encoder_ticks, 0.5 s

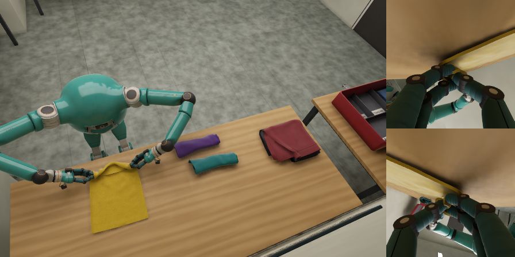R joints 130 97 -107 125 156 -32 169, 445 -111 834, 5 85 -53, -92 -17 -35, 0, tips 0 -14 145, 12 0 145, -12 1 147. L joints 106 93 -79 117 152 -45 170, 460 122 834, -5 -84 -53, 90 -27 34, 0, tips 0 9 144, 12 -1 146, -12 9 142. Torso joints 280. Base. Camera 1097 113 2130, -48 27 -83, 37 92 8
3526,3146,833,3474,3819,1684,3969,0,0,-14,145,12,0,145,-12,1,147,3259,3109,1151,3375,3773,1532,3984,0,0,9,144,12,-1,146,-12,9,142,280,0,0,2048

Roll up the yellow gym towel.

3320,3172,1038,3466,3915,1662,3874,0,0,-2,140,12,-6,141,-12,-11,141,3203,3130,1186,3367,3889,1527,3872,0,0,-13,131,12,18,135,-12,19,135,281,0,0,2048
